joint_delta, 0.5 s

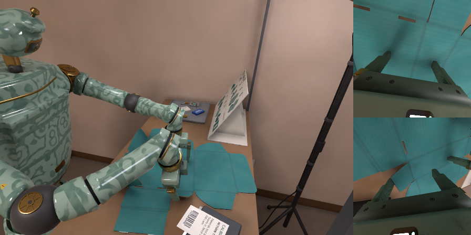R joints 86 20 -67 72 105 -97 78, 645 -74 63, 14 32 -94, 2 95 32, 100. L joints 78 12 -58 69 102 -129 2, 609 100 15, 0 1 -100, 100 1 0, 108. Torso joints 205. Base. Camera 694 -552 565, -10 88 -47, 99 12 0

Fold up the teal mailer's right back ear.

R512441542375616469408478 L488496501496478518483501 T499 B500500500
